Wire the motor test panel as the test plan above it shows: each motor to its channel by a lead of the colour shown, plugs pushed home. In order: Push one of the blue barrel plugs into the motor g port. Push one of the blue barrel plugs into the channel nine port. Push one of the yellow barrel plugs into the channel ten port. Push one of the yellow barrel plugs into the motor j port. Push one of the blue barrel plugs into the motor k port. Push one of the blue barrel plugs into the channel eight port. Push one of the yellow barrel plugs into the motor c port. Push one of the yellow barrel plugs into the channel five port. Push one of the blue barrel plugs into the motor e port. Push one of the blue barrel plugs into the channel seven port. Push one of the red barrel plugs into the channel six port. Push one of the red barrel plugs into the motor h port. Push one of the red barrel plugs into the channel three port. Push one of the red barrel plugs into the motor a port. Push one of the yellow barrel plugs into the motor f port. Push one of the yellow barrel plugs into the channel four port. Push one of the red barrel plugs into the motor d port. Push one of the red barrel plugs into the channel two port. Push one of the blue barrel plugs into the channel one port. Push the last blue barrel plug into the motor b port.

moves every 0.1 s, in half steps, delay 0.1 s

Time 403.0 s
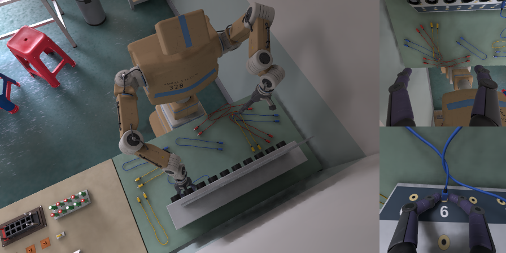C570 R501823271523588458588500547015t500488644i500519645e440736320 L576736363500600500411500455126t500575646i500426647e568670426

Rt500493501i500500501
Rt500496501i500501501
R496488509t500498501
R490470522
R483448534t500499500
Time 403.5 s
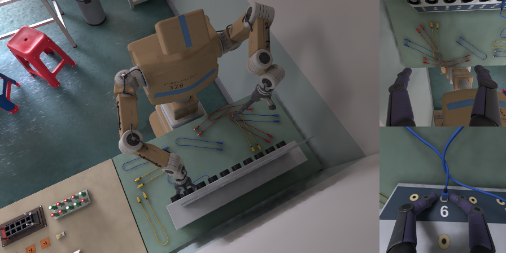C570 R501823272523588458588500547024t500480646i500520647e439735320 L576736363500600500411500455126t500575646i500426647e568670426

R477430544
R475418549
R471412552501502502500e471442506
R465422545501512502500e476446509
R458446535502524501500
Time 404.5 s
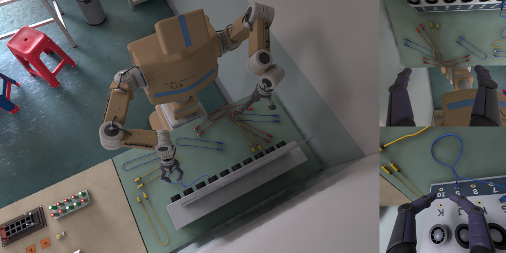C570 R482799288511588453598499521025t500479646i500520647e426717322 L576736363500600500411500455126t500575646i500426647e568670426

R451510512500538500500e516486504
R449514511501538502500e516486504
R448514507501536502500e513492502
R450516506498536501500
R452514508498536501500e508506498
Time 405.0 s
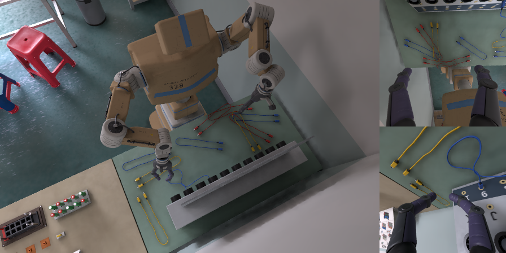C570 R467803290494588453599500486025t500479646i500520647e428713323 L576736364500600500411500455126t500575646i500426647e567670426

R450514508501536502500e513498501
R450512508501538502500e511496501
R453510509500538500500
R449512511500538500500
R449512511500536500500
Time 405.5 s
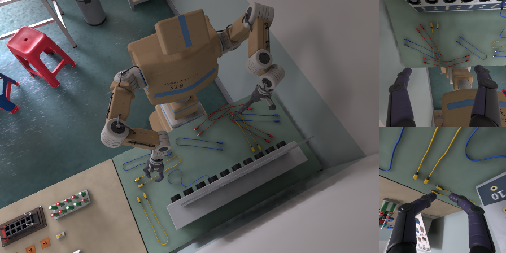C570 R454807291478587457589500454025t500479646i500520647e429713323 L576736364500600500411500455126t500575646i500426647e567670426

R449512511499536502500
R451514510499538502500
R451516510501538502500
R448520509500536500500
R448524509500536500500
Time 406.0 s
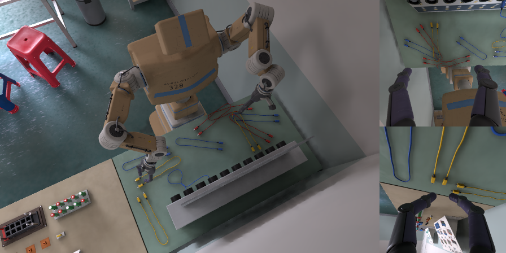C570 R440812293464587467568500426025t500479646i500520647e426718322 L576736363500600500411500455126t500575646i500426647e567670426

R459530508498530501500
R478536504498516501500e511524495
R492530502500506500500e513516496
R499512502e510514497
hold
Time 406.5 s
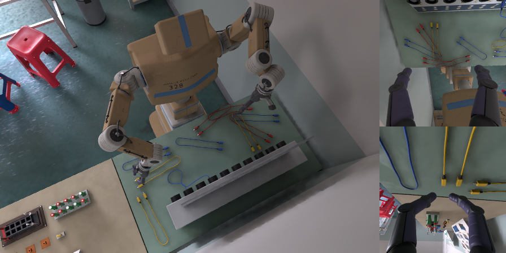C570 R431821294458587475551500414025t500479646i500520647e425723320 L576736363500600500411500455126t500575646i500426647e567670426

hold
hold
R501510502
R502524501500498500500
R502532499
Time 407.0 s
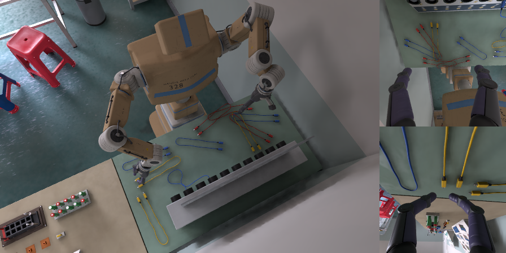C570 R431822294458587475551500414025t500479646i500520647e425725320 L576736364500600500411500455126t500575646i500426647e568670426

R501534498498496501500
R502530499
R502524499
R501512502
hold
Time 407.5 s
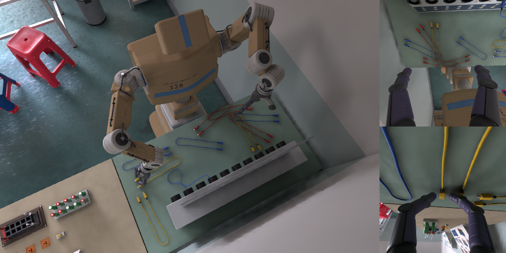C570 R431831293458587474552500415025t500479646i500520647e427731320 L576736363500600500411500455126t500575646i500426647e568670426

hold
Rt500504500i500495500
hold
Rt500504500
Rt500504500i500495500
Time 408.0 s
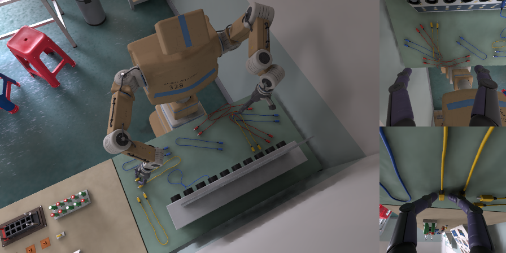C570 R431831293458587474552500415019t500482646i500517647e427731320 L576736363500600500411500455126t500575646i500426647e568670426

Rt500504500i500495500
Rt500504500i500495500
R501496502t500505500i500495500
Rt500505500i500495500
R499496502t500504498i500493497
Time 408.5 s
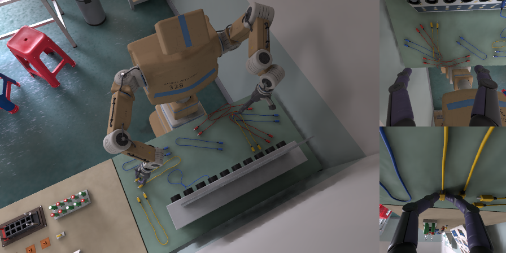C570 R431831293458587474552500415010t500486646i500512647e427731319 L576736363500600500411500455126t500575646i500426647e568670426

R499494502t500514493i500477488
R499488502t500523487i500465478
R499476502t500518491i500474485
R499460502t500511495i500482491
R499446502
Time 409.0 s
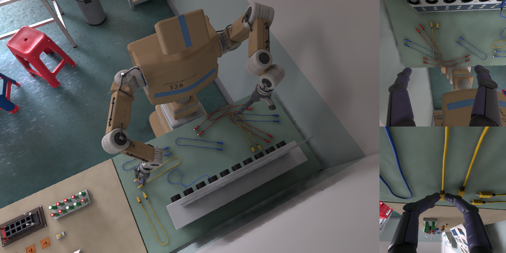C570 R431828293458587474553500415006t500488645i500510646e426730320 L576736363500600500411500455126t500575646i500426647e567670426

R501446502e497464505
R502454501
R502470501501500502500
R501484502
hold
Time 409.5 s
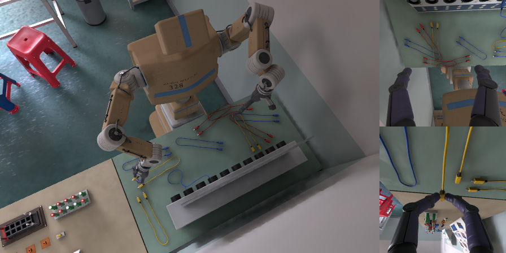C570 R431818293458587474553500415007t500487645i500510646e424722321 L576736363500600500411500455126t500575646i500426647e567670426

hold
Rt500509498i500490496
Rt500521490i500481487
hold
Rt500519491
Rt500516492i500477487
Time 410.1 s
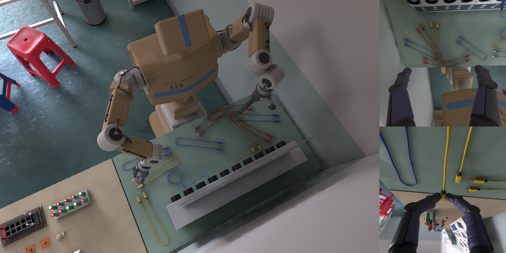C570 R431818293458587474553500415006t500490645i500513645e424722321 L576736363500600500411500455126t500575646i500426647e567670426

hold
hold
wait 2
R498474501
R498448501500498500500
R510434499500490500500e499448513
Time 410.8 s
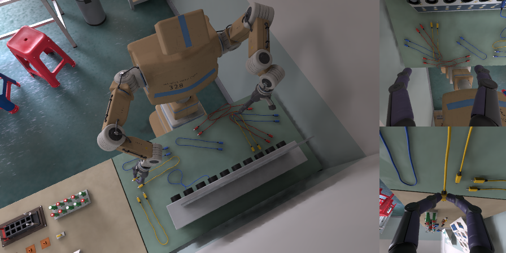C570 R431816293458587474553500415006t500491645i500514645e423721321 L576736363500600500411500455126t500575646i500426647e567670426

R523436500500480500500e513444515
R534452496500470500500
R540474495500464500500
R542490494500464500500
R542494494500462500500
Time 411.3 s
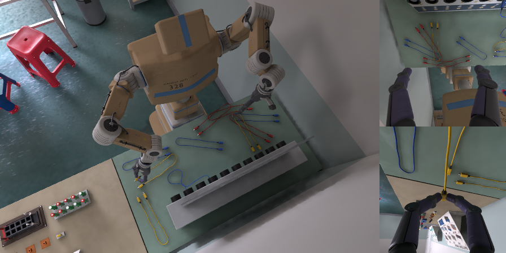C570 R437803291464587466569500428006t500491645i500514645e423710324 L576736364500600500411500455126t500575646i500426647e568670426

R541496497498462501500
R541496497498462501500
R543498496500462500500
R544502494500462500500
R542508494500462500500
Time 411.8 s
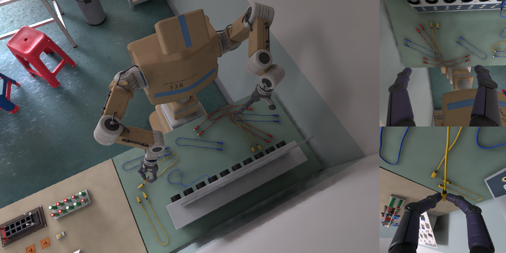C570 R449803289478587455590500456006t500491645i500514645e424709324 L576736364500600500411500455126t500575646i500426647e568670426

R542512494500462500500
R542514494499462498500e490524493
R542516494499462498500e483536490
R540520495499462498500e478546490
R540522495498460501500e474550491
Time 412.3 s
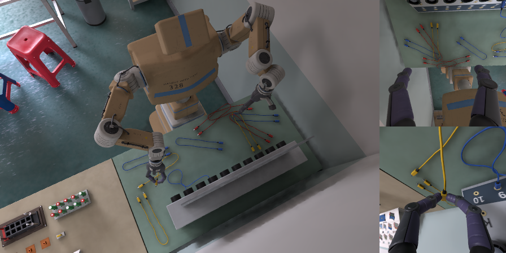C570 R461807287495587451599500490006t500491645i500514645e423714323 L576736363500600500411500455126t500575646i500426647e568670426

R540524493498462501500
R540526493499462498500
R542528488499462498500
R543528481499464498500
R544530471499468498500
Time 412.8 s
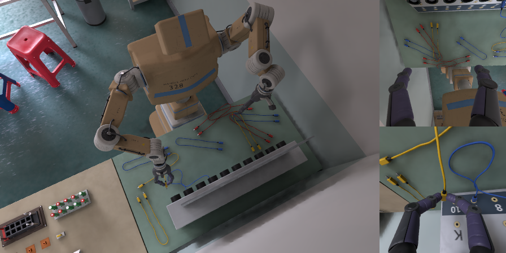C570 R472815284512587452597501525006t500491645i500514645e419724321 L576736363500600500411500455126t500575646i500426647e567670426

R541530461499476498500
R536524458499486498500
R527514463
R515504479
hold
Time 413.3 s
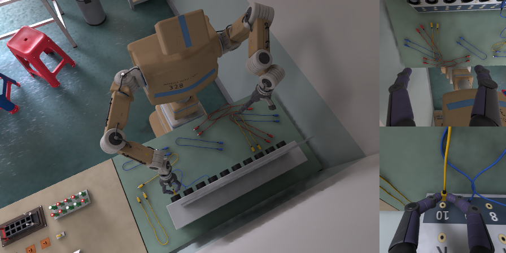C570 R483823274521587455591500542006t500491645i500514645e424731320 L576736363500600500411500455126t500575646i500426647e567670426

R501496502
hold
R502498499
R502498487
R505498476
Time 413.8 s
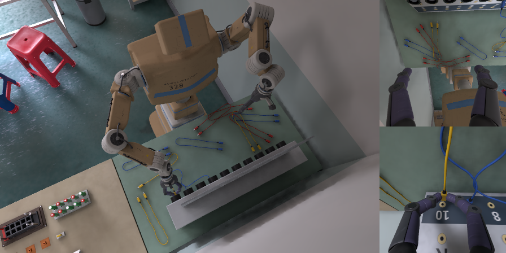C570 R483823273521587455591500542006t500491645i500514645e424731320 L576736363500600500411500455126t500575646i500426647e567670426

R507498475
R508498479
R509498481
R509498481498500501500
R508498479
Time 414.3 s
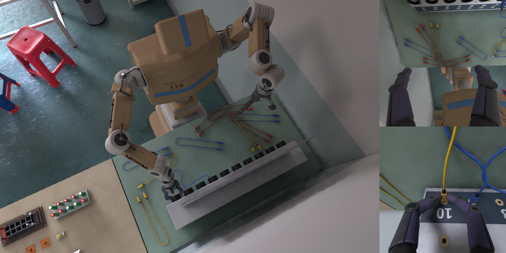C570 R485823267521587455591500542006t500491645i500514645e428733319 L576736364500600500411500455126t500575646i500426647e567670426

R510498476
R506500486
hold
R498496501
R495496504
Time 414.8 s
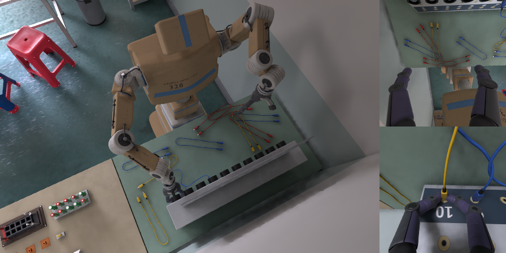C570 R487824264521587455591500542004t500492644i500512643e431734319 L576736364500600500411500455126t500575646i500426647e567670426

hold
hold
hold
Rt500508496i500488495 L499498504
Rt500501500i500499500
Rt500498500i500501500
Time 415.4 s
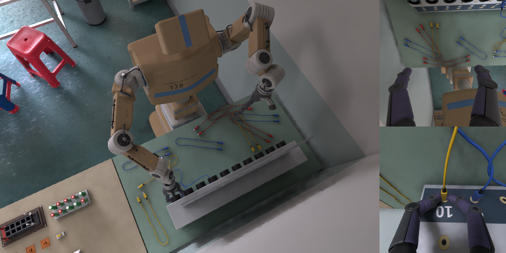C570 R487824264521586454591500542007t500491645i500514644e430734319 L576736364500600500411500455126t500575646i500426647e568670426

Rt500496500i500503500
hold
hold
hold
hold
R498498509i500499500
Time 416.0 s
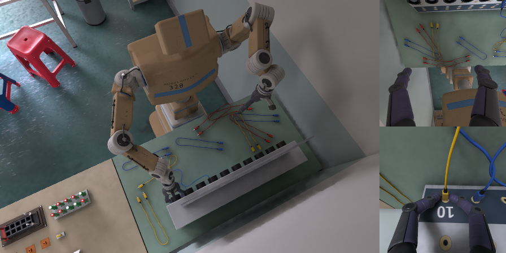C570 R486824264521586454591500542015t500487645i500519645e430734319 L576736363500600500411500455126t500575646i500426647e568670426

R493498521i500498499
R490498530
R492498529i500499500
R495498524
Rt500495500i500500501
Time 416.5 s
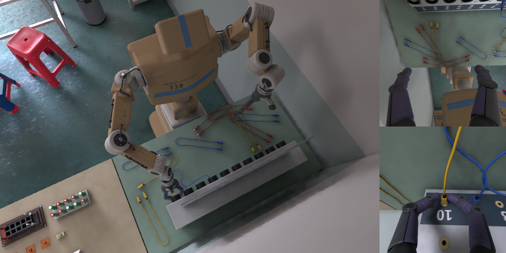C570 R484824268521586454591500542014t500487645i500517644e427733319 L576736364500600500411500455126t500575646i500426647e568670426

Rt500494501i500500502
Rt500494501i500501502
Ri500501501
Rt500504501i500497501
Rt500504500i500496500
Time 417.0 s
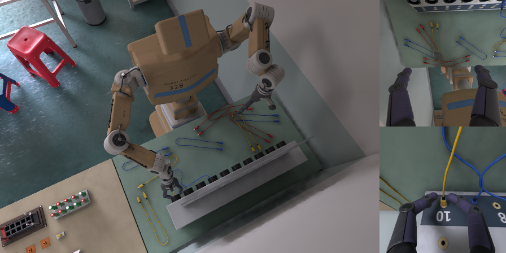C570 R484824270521586454591500542021t500481646i500518646e426733319 L576736363500600500411500455126t500575646i500426647e568670426

Rt500505500i500496500
Rt500506500i500495500
Ri500495500
Rt500505500i500495500
Rt500505500i500495500
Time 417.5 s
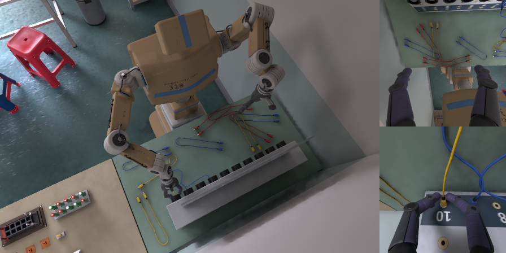C570 R484824270521586454591500542007t500489646i500513647e426733319 L576736364500600500411500455126t500575646i500426647e568670426

Rt500505500i500499500
Rt500505498i500492497
Rt500515492i500477488
Rt500523486i500465479
Rt500526484i500462475
